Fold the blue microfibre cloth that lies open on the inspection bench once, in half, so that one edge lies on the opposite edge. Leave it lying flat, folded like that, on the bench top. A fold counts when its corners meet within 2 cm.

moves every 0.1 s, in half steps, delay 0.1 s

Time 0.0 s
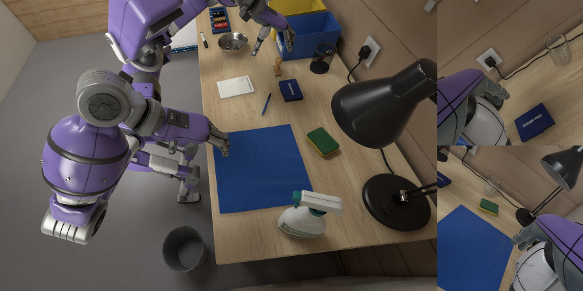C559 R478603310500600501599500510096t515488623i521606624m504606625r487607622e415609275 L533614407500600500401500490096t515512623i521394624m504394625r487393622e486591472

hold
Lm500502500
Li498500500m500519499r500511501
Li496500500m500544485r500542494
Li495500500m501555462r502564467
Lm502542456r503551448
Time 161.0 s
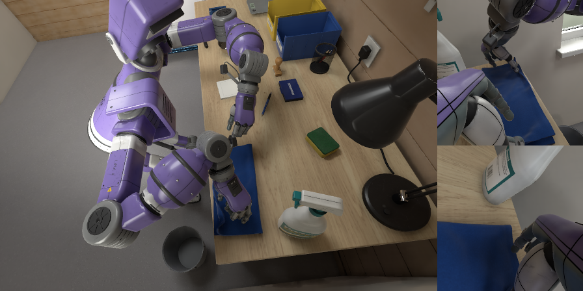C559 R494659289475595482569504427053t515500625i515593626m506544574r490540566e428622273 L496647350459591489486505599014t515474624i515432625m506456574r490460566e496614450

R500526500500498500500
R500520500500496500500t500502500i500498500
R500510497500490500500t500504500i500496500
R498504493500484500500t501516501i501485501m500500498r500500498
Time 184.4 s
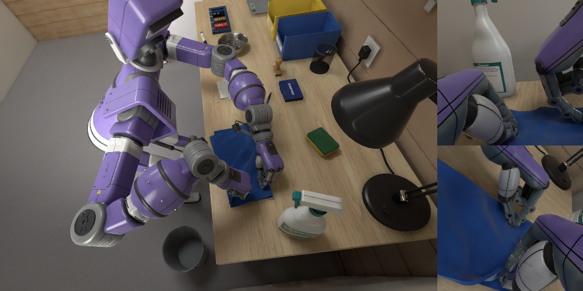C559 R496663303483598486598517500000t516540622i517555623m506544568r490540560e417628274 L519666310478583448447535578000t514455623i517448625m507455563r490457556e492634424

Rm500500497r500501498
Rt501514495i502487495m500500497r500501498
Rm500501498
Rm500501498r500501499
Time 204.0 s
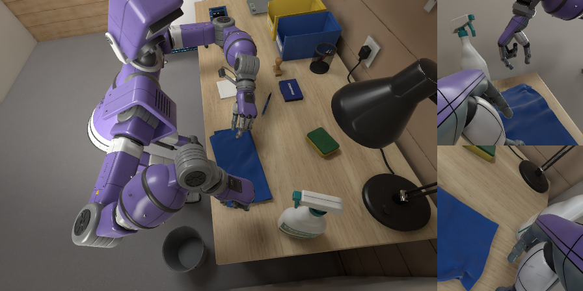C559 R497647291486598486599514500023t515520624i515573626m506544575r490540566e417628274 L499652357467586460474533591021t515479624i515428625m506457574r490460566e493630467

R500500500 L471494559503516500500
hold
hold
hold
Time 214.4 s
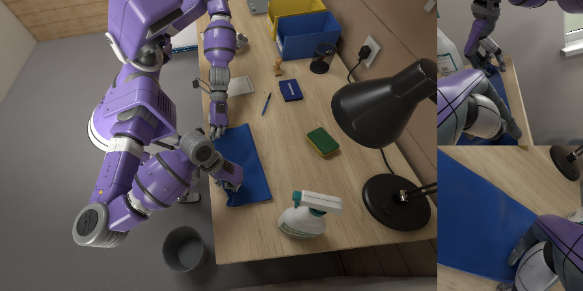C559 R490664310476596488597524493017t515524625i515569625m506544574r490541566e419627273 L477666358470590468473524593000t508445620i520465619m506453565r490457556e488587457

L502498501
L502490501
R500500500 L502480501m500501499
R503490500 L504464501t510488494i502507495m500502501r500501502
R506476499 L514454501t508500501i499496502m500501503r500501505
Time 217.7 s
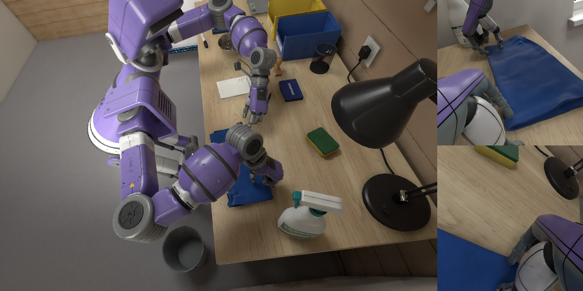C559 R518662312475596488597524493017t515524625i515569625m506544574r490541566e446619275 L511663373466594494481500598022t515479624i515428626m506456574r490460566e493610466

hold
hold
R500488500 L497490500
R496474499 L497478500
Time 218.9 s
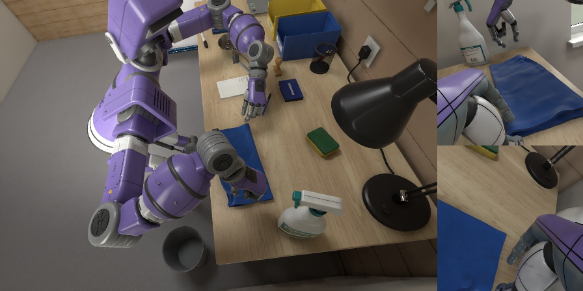C559 R502648296476596488597524494017t515524625i515569625m506544574r490541566e430623273 L510657374466591476482519597011t515472624i515436625m506456574r490460566e491614474

R479498475e478508503 L495504503473500502500t500498500i500501500m500500501r501500500
R493498489 L495504503473502502500t500501501i500496501m500500501r500500501
L497504500483502502500i499493502
L500502500
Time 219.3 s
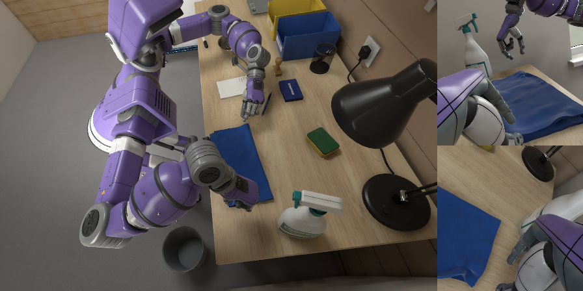C559 R498647291475596488597524494017t515524625i515569625m506544574r490541566e423626273 L508658374465585460483537591008t515470624i516438625m506456574r490460566e489625480

hold
hold
L497500498510500500500t500501500i500498500
L493502492521498499500
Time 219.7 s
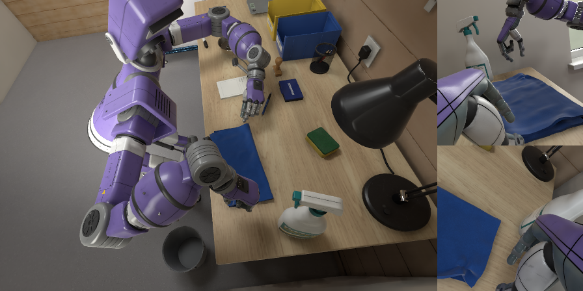C559 R498647291475596488597524493017t515524625i515569625m506544574r490541566e424625273 L508658374465584459482537591010t515471625i515436625m506456574r490460566e488627481

L490500490527498498500t500504500i500496500
L490502490527498498500t500502500i499498500
L492502491528500499500t500505500i499495500e509440466
L492502491530500498500t500501500i500498500e508436461
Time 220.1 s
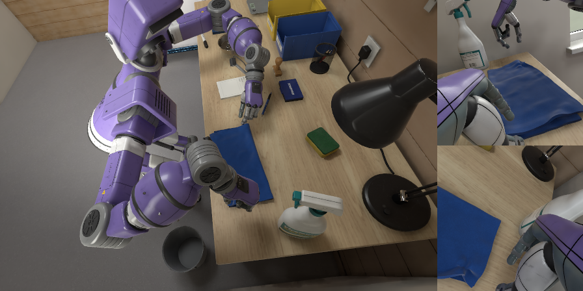C559 R498647291475596488597524493017t515524625i515569625m506544574r490541566e424625273 L507659373466590475481520596014t515474625i515433625m506456575r490460566e490618477

L492500491528498497500t500505500i500495500
L490504490525498497500
L495512491517500498500
L498522493507500501500
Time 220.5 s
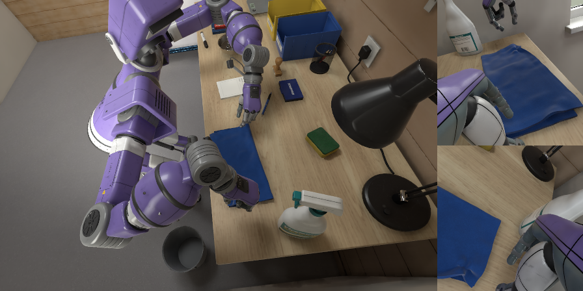C559 R498647291475596488597524493017t515524625i515569625m506544574r490541566e424625273 L505660372467594492481502598021t515478625i515428625m506456574r490460566e492606469

L502522497
L504518501
L509510502
L513504503
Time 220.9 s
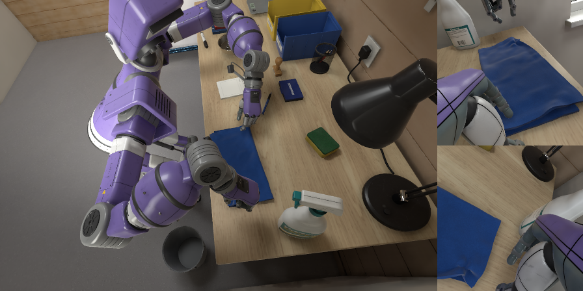C559 R498647291475596488597524494017t515524625i515569625m506544574r490541566e424625273 L505664371466594493481500598022t515479625i515428625m506456574r490460566e492607466

L516500502
L516500502
L516500502
L516500502
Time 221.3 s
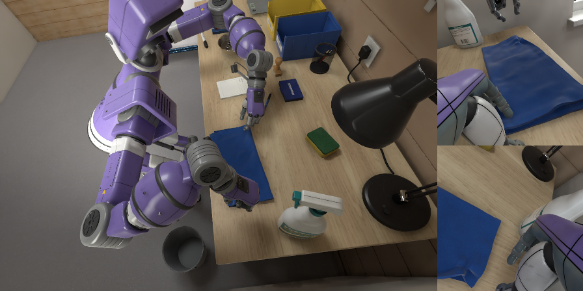C559 R498647291475596488597524493017t515524625i515569625m506544574r490541566e424625273 L509664372466594493481500598022t515479625i515428625m506456574r490460566e493609466

L518500504
L518500504e502498494
L516500502
L512500501
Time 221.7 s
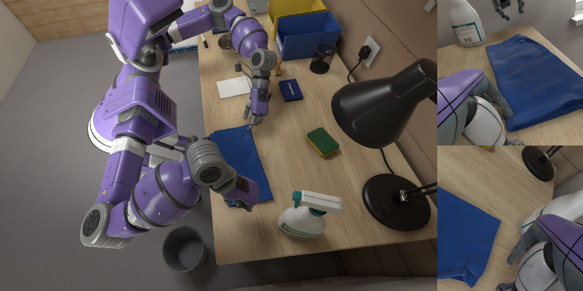C559 R498647291475596488597524493017t515524625i515569625m506544574r490541566e424625273 L512664372466594493481500598022t515479625i515428625m506456574r490460566e493610465

L507500501
hold
hold
hold
L496490499
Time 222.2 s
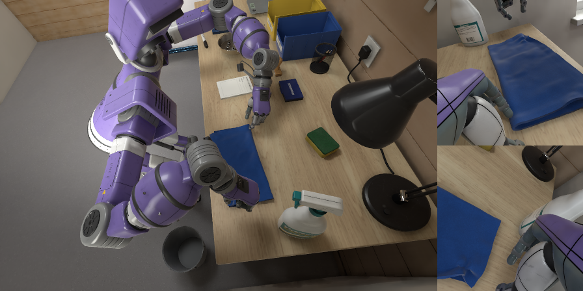C559 R498647291475596488597524493017t515524625i515569625m506544574r490541566e424626273 L513664373466594493481500598022t515479625i515428625m506456574r490460566e493610465

L490480497
L479480494
L470492489
L470506489
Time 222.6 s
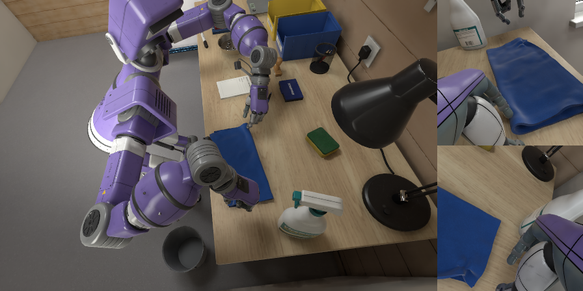C559 R498647291475596488597524494017t515524625i515569625m506544574r490541566e424626273 L510661372467594493481500598022t515479625i515428625m506456574r490460566e493608465

L479514491
L488518496
L496518499
L504512501
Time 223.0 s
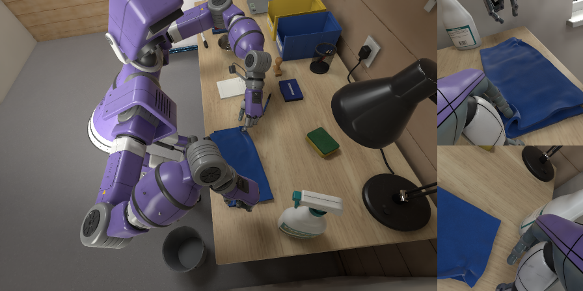C559 R498647291475596488597524494017t515524625i515569625m506544574r490541566e424626273 L506664370467594493481500598022t515479625i515428625m506456574r490460566e493608465

L510506500
L512502501e502500497
L513500503e501498496
L516500502
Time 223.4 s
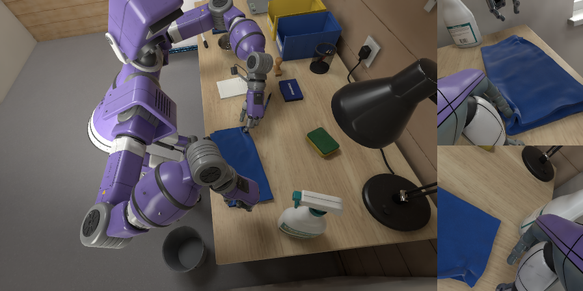C559 R498647291475596488597524494017t515524625i515569625m506544574r490541566e424625273 L508665370466594493481500598022t515479625i515428625m506456574r490460566e493609465

L516502502
L514500501
L513498503
L509500502
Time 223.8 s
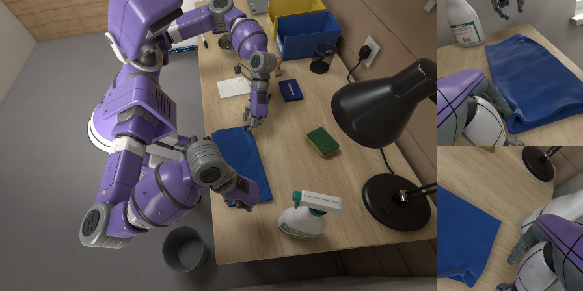C559 R498647291475596488597524493017t515524625i515569625m506544574r490541566e424625273 L511665371466594493481500598022t515479625i515428625m506456574r490460566e493610464

hold
hold
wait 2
L500490500
L499480502i499500500
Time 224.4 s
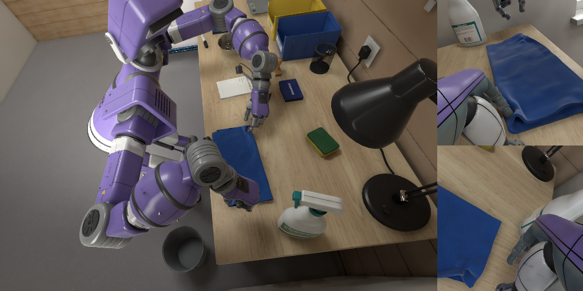C559 R498647291475596488597524493017t515524625i515569625m506544574r490541566e424625273 L512665371466594493481500598022t515479625i515428625m506456574r490460566e493610464

L496468505
L494468508498500499500t500497500i500503500
L492480507492500494500t501493499i501505499m500500499r500500499
L490500503484500488500t500497500i500503500m500500499r500500499e492506532
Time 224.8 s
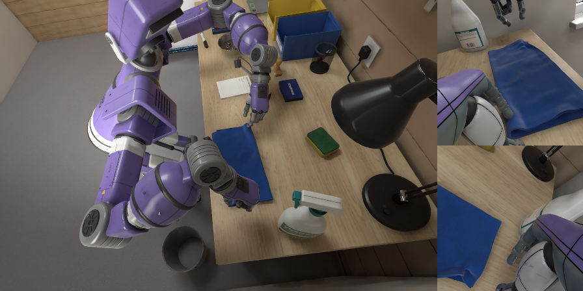C559 R498647291475596488597524494017t515524625i515569625m506544574r490541566e424625273 L511659372467594492481501598020t515478625i515429625m506456574r490460566e493608466

L492512501478500485500i500501500m499500500r501500500e492512539
L493514499478500485500m500500501r500500501e492516532
R500500500 L496508499e494514523
L497504500495500496500
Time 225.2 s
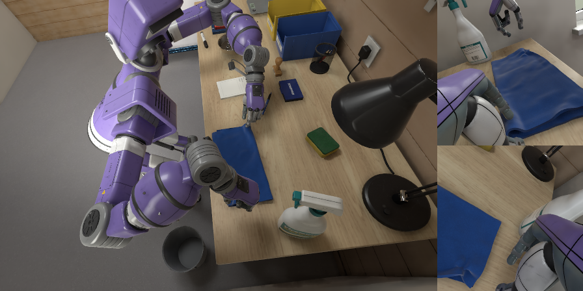C559 R498647291475596488597524494017t515524625i515569625m506544574r490541566e424625273 L510661372477595479482517597017t515476625i515431625m506457574r490460566e491610472

L500500500
hold
hold
hold
L500504500487500497500t500501500i500499500
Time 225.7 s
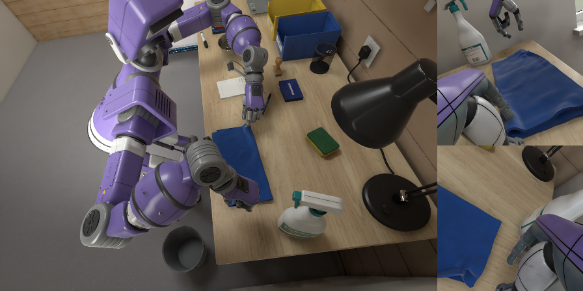C559 R498647291475596488597524494017t515524625i515569625m506544574r490541566e424626273 L510661372478595479482517597017t515476625i515431625m506457574r490460566e491611473

L500508500474502495500t500502500i500498500
L501512498467502494500
L505510494468502495500
L504508488474500497500
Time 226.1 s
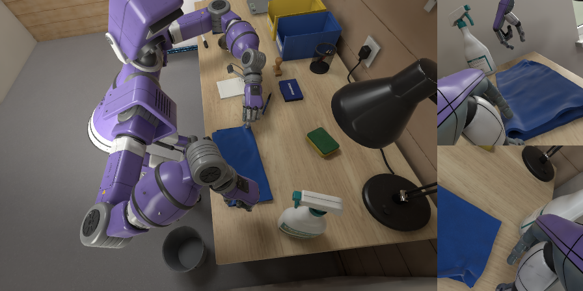C559 R498647291475596488597524494017t515524625i515569625m506544574r490541566e424626273 L510662371481591463484535592020t515477625i515429625m506456575r490460566e490619478

L504504482484500498500
L502502481
L502502481t500498500i500502500
L501500486
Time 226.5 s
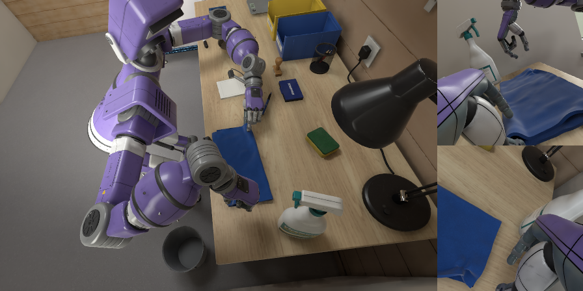C559 R498647291475596488597524493017t515524625i515569625m506544574r490541566e424626273 L511663367482587454485544589020t515478625i515429625m506456575r490460566e489628479

Lt500495500i500502500
L500498500t500496499i500502499r500500499
L499496502t500492498i500506499m500500498r500500498e501492498
L500498503t500495500i500504500m500500499r500500499e499490504
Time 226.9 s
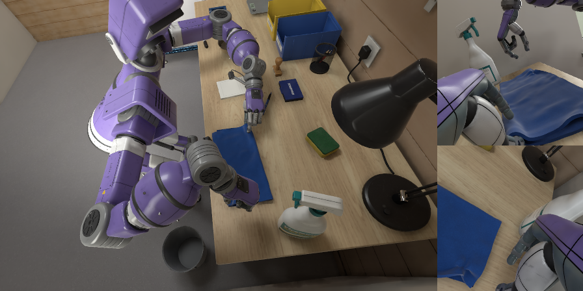C559 R498647291475596488597524494017t515524625i515569625m506544574r490541566e424626273 L511663366482587454484543589014t515473624i516432625m506456575r490460566e490628477

L499500504503500500500i500505501m499500500
L499502507504500501500t500498501m500500501r500500501
L498502506504500501500t500496500i500504500
L499504507t500495500i500506500
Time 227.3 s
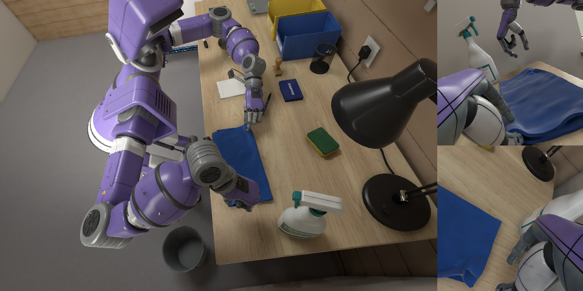C559 R498647291475596488597524493017t515524625i515569625m506544574r490541566e424626273 L511663367482588456484542589007t515468625i516437626m506457574r490460566e490626478

L499504504502500501500t500495500i500506500
L500502503t500495500i501506500
Lt500495500i501506500
Lt500495500i501506500
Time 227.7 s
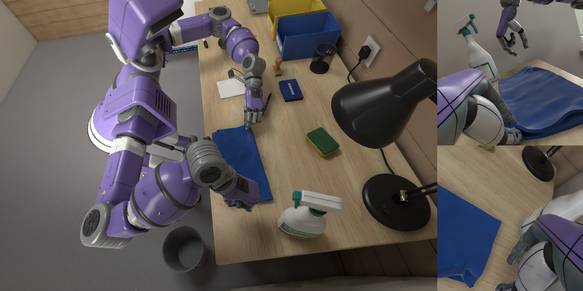C559 R498647291475596488597524493017t515524625i515569625m506544574r490541566e424626273 L511663368481588457484541590000t515463625i516443626m506456574r490460566e490626478

Lt500494500i501507499
Lt500492499i501508498
hold
Lt500492497i501509497
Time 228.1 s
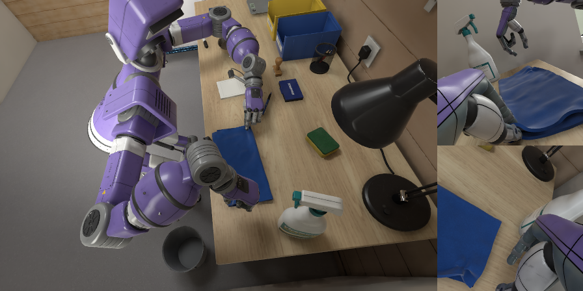C559 R498647291475596488597524494017t515524625i515569625m506544574r490541566e424626273 L511663368481588457484541590000t515461626i516445627m506456574r490460566e490626478

Lt500487495i502514495m500500497r500500497
Lt501484494i503518494
Li503517494m500500497r500500497
Lm500500497r500500497
Lm500500497
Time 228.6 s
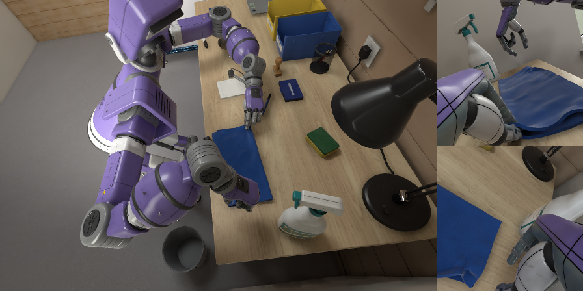C559 R498647291475596488597524493017t515524625i515569625m506544574r490541566e424626273 L511663368481588457484541590000t515461625i516446626m506456571r490460563e490626478

Lm500500497r500500497
Lm500500497r500499497
Lm500500497
Lm500500497r500499497
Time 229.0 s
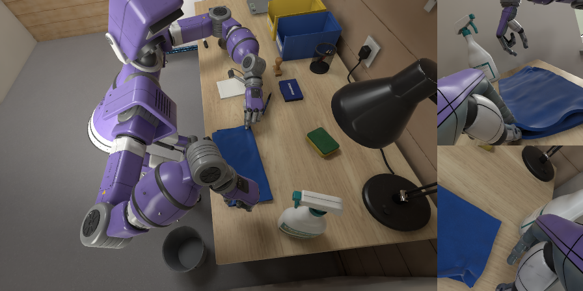C559 R498647291475596488597524493017t515524625i515569625m506544574r490541566e424626273 L511663368481588457484541590000t515461625i516446626m506456568r490459559e490626478

Lm500500497
Lr500499498
Lm500499498
Lr500498499
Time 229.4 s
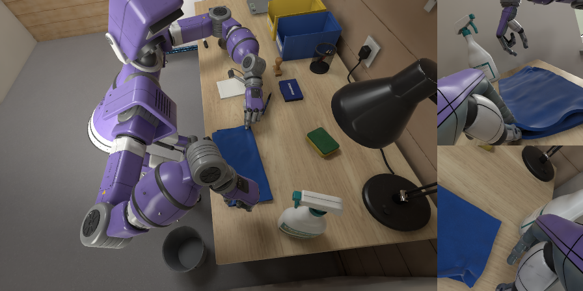C559 R498647291475596488597524493017t515524625i515569625m506544574r490541566e424626273 L511663368481588457484541590000t515461625i516446626m506456563r490458556e490626478

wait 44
L503502502
L508504506
L512504507
L515504507
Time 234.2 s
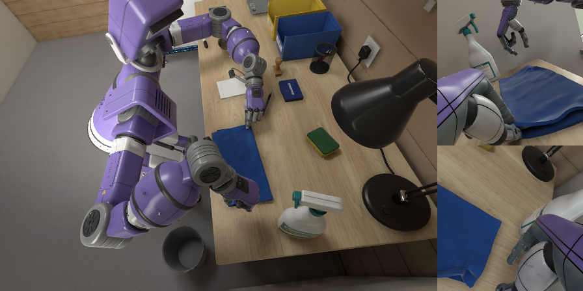C559 R498647291475596488597524493017t515524625i515569625m506544574r490541566e424626273 L512664368481588457484541590000t515461625i516446626m506455563r490456556e489626478

L518502504
L516502502
L516502502
L513502503
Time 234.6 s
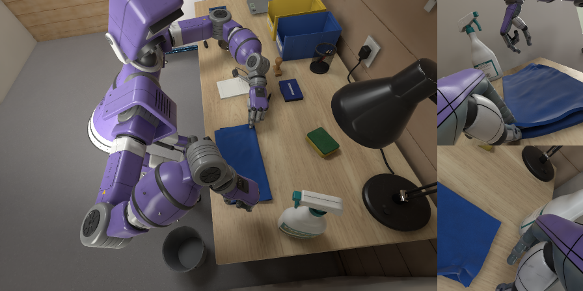C559 R498647291475596488597524493017t515524625i515569625m506544574r490541566e424626273 L515664369481588457484541590000t515461625i516446626m506455563r490456556e490628478

L509502502
hold
hold
hold
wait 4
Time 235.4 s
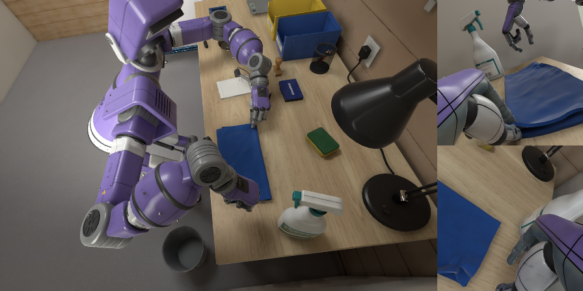C559 R498647291475596488597524493017t515524625i515569625m506544574r490541566e424626273 L517665370481588457484541590000t515461625i516446626m506455563r490456556e490629477

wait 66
R493510525 L500498497498500499500
R483522550 L501496493496500499500t501487496i502513496m500500502r500501502
R479528565 L500494490496500499500t500497498i500503498m500501507r500503506
R480528564 L496494489496500499500t500498499i500501499m500500508r500501507
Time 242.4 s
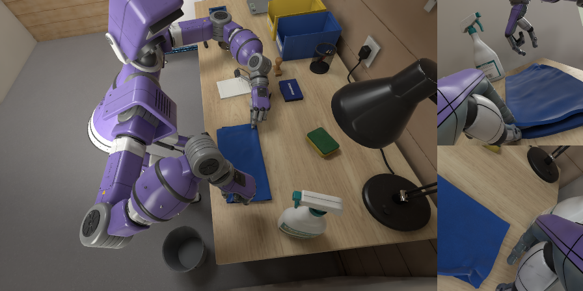C559 R496650298475596488597524493017t515524625i515569625m506544574r490541566e423626273 L517664369481587455484543589000t515461625i516446626m506455564r490457557e490629477

R482528555 L487494487t500504499i500494499m500500506r500502508
R484528546 L478496485t500501499i500499499m500500506
R485528544 L471496485t500507499i499493499m500500502
R486530540 L464498487t500510500i499490500m500500502e500480503
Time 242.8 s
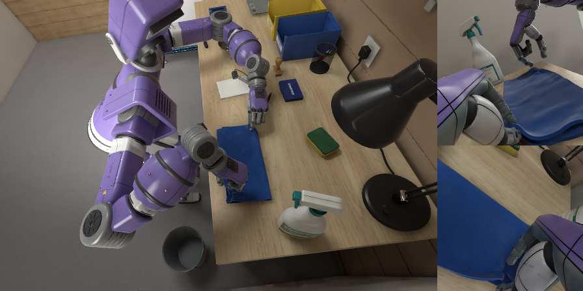C559 R492656309475596488597524493017t515524625i515569625m506544574r490541566e423626273 L514663366482587454484544589000t515463624i516443625m506456573r490460565e490629476

R491532528 L460500489t500513500i499487500m500500501e500478503
R494534513 L459500491e500476503
R498526506 L456500491
R499516502 L458498492t500501500i500500501
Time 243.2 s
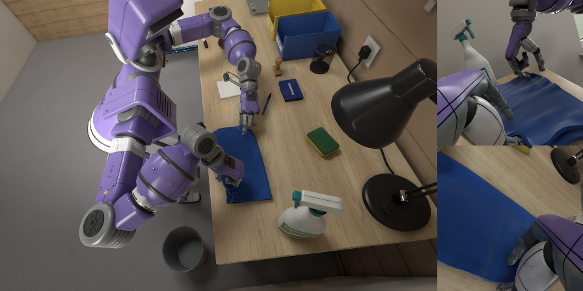C559 R490663313475596488597524493017t515524625i515569625m506544574r490541566e423626273 L506663363482587454484544589017t515476624i515430625m507456574r490460566e490625477

R500508500 L458500495i500501500
L458500498t500497500i500502500
L463500499i500504499
L470500499t501493499i501507499m500500498r500500498
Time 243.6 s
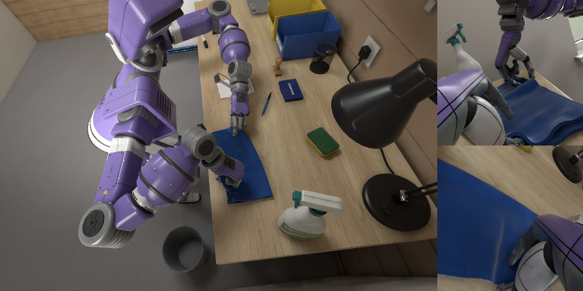C559 R491664314475596488597524493017t515524625i515569625m506544574r490541566e423626273 L497663362482587454484544589016t515475624i515431625m507456574r490460566e490620477

L479498501t500497500i500503500m500501500r500500501
L486494502t500498500i500502500r500500501
Ri500500501 Lt500501501i499499501m500500501
Lt500499500i500502500
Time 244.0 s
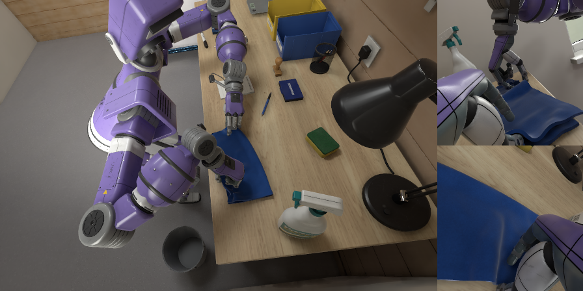C559 R491664314475596488597524493017t515524625i515569625m506544574r490541566e423626273 L493662363482587454484544588010t515471624i516435625m507457574r490460566e490615478

Lt501494498i501507498m500500498r500500498
Lt500501500i499500500m499500500r500500499
Lt500502501i499497501r500500501
Li499496501m500500501r500500501
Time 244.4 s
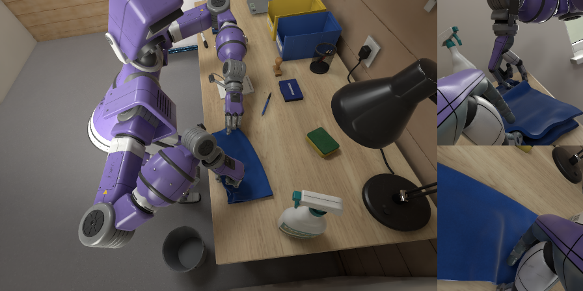C559 R491664314475596488597524493017t515524625i515569626m506544574r490541566e423626273 L493662363482587454484544589007t515469623i515438625m506457573r490460565e490615478

hold
hold
Ri499501499 L500498500t500498500i500501500
L500496500t501494499i501505499m500500499r500500499
L499496502502500501500t500496500i500502500m499500500r501500500
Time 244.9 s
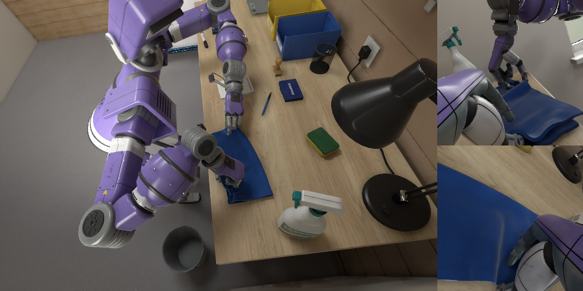C559 R491664314475596488597524493017t515524625i515569625m506544574r490541566e423626273 L493662363482587454484544589010t515471625i515436625m507457574r490460566e490615478

L499500504504500501500t500495500i501504500m500500501r500500501
L499502504504500501500t499496500m500500501r500500501
L499502504504500501500t500495500i500504500
Lt500495500i500504500
